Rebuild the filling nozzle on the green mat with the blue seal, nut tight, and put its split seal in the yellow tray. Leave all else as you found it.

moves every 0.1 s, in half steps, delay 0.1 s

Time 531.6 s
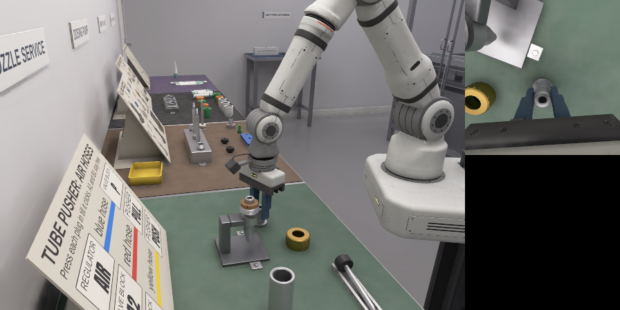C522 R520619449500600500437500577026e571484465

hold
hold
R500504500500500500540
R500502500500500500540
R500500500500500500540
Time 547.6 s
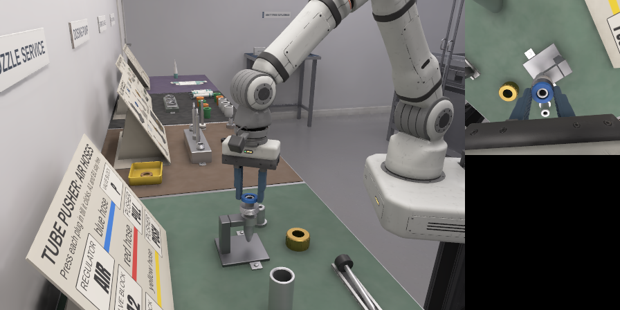C522 R512595423500600500404500529036e579481457

hold
hold
R500500500500500500514
hold
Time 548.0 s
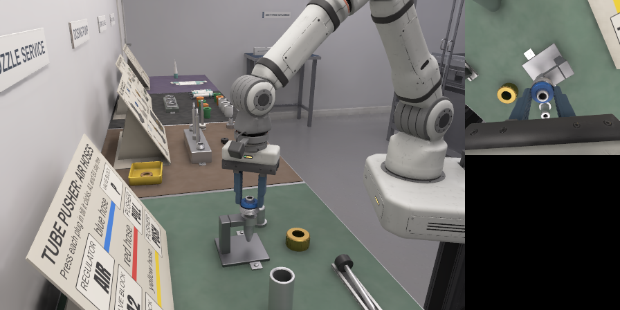C522 R512596423500600500404500529036e578481457

hold
hold
hold
hold
R500500500500500500528
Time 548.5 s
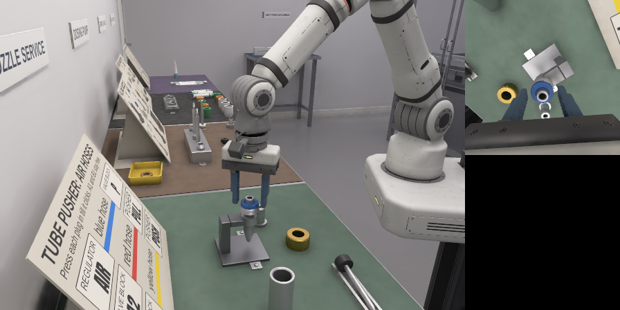C522 R512596423500600500404500529050e578481457

R500498500
R500496500
R500494500
R500482500
